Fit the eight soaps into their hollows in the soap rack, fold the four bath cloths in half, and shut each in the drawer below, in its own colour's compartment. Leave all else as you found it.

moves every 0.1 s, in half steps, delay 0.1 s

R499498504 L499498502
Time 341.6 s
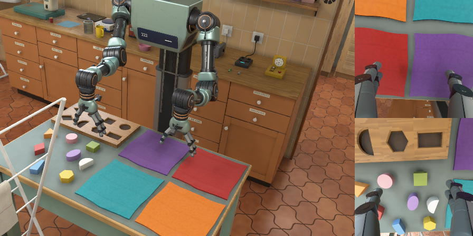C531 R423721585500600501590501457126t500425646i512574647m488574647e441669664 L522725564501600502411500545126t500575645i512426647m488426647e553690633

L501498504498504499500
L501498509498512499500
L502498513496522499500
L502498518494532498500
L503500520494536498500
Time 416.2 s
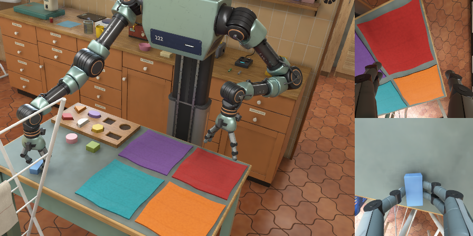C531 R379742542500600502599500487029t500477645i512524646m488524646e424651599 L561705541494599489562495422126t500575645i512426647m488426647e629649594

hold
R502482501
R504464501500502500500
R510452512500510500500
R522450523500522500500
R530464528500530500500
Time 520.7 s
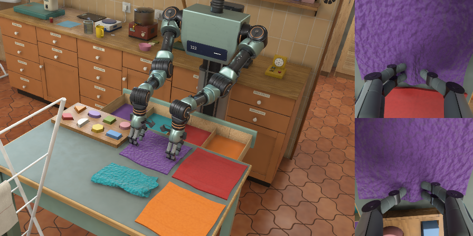C531 R476744599500600498454498411021t500481643i512519644m488519645e499685677 L520745575501600497548502588019t500516642i512480645m488481645e569685641

Rt500505500i500494499m500494500 Lt500497501i500506500m500505500
Rt500500502i500498501m500498501 Lt500502503i500501502m500501502
Rt500497503i500500502m500500502 Lt500503503i500500502m500500502
Rt500502501i500496500m500496500 Lt500498501i500504500m500504500
Rt500509497i500490497m500490497 Lt500492498i500509498m500508498
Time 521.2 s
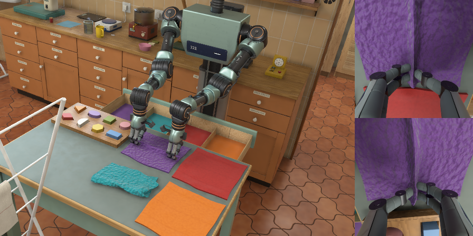C531 R476744599500600498454498411004t500491641i512512644m488512644e499686677 L520745575501600497548503588005t500510642i512487644m488487644e569686641

L501502503t500494498i500507498m500507498
Rt500506498i500493498m500493498 Lt500497499i500505499m500505499
Rt500502500i500496499m500496499 Lt500500501i500503500m500503500
Rt500499501i500499500m500498500 Lt500502501i500501500m500501500
Rt500497502i500500501m500499501 Lt500502501i500501500m500501500
Rt500501500i500497499m500496499 Lt500498499i500504499m500503499
Rt500509497i500491497m500490497 Lt500491496i500509497m500509497
Rt500516492i500486494m500485494 Lt500483492i500515494m500515494
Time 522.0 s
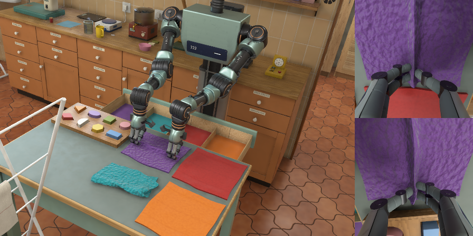C531 R476744599500600498454498411003t500491642i512511645m488511645e499686677 L520745575501600497548503588004t500510643i512488645m488488645e569686641

Ri500486494
Rt500515492i500485494 Lt500484492
Li500515494m500515494
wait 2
R501498504t500516492m500485494 L502496505
R500492506 L503490503
R500482506 L501482503
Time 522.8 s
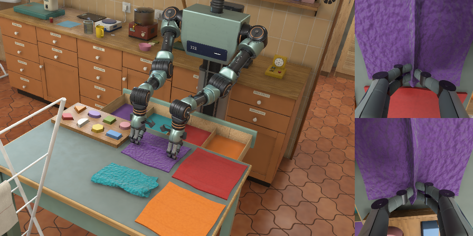C531 R476743599500600498454498411001t500492642i512509645m488510645e499686677 L520745575501600497548502588001t500508643i512489645m488489645e569686641

R501472504m500485493 L501474503
R499464502m500485493 L502466501t500484491
R498460499497500501500 L501460498
R499456497 L501456498497500501500
R498454499m500485493 L501454498
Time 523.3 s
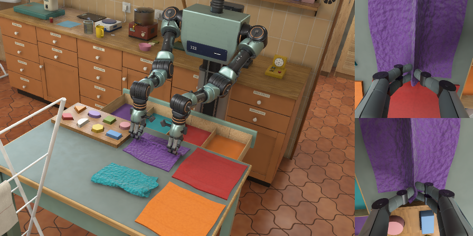C531 R476735600500600497454497411000t500492642i512509645m488509645e500686677 L520737574501600497548503588001t500508643i512490645m488490645e568685641

R498454499t500516492 L499456497
R497456497497500501500i500485494 L499456496m500515493
R498456495 L499456496497500501500
R498454495 L499454496
R499454497499500502500i500485493m500484493 L499452497
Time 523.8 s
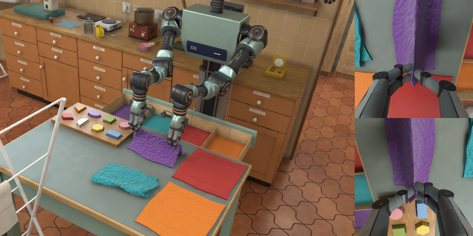C531 R475725598499600495454496411000t500493643i512509645m488509645e499683675 L519727573500600495548504587001t500508643i512490645m488490645e567683640

R499452497t500516491 L499452497
R498456499497500501500 L499456497497500501500
R499458497 L499458496
R499466497 L501466498
R498470499 L500472500
